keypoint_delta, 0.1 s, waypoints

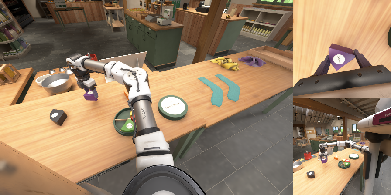R -353 483 516, -1 100 0, 86 1 -51, 72. Base. Head 21 45. Camera 575, 0 71 71, 100 0 0

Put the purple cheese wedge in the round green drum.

R578476439486497468493504536 B500499500 E497501
